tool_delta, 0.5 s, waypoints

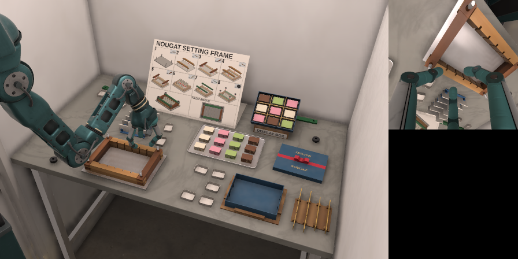R -190 919 1066, -12 99 4, -96 -13 23, 48, tips 0 -32 152, 29 17 152, -28 16 152. Base. Camera 1012, 0 63 78, 100 0 0

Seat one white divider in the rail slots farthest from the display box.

R404564509511502464499t500500500i500500500m500500500 B500500500
